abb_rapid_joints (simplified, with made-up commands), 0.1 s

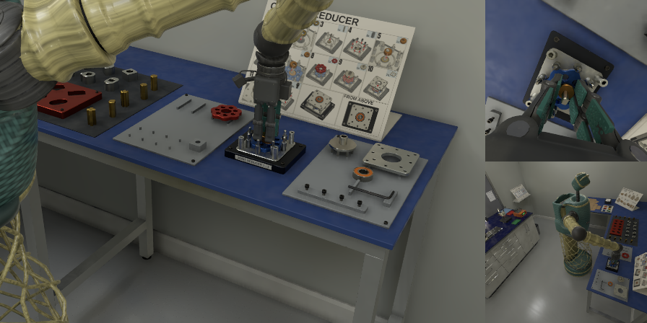R joints 121 39 37 112 -77 -52 -58, 679 -225 57, -1 0 -100, 90 44 0, 24. Torso joints 705. Base. Camera -329 -1062 722, 64 58 -50, 69 -72 5
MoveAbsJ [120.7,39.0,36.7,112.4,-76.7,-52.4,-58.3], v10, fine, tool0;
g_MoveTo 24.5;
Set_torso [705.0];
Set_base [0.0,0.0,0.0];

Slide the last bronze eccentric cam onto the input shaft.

MoveAbsJ [120.2,38.9,36.6,112.5,-77.4,-51.9,-57.8], v60, fine, tool0;
g_MoveTo 0.4;
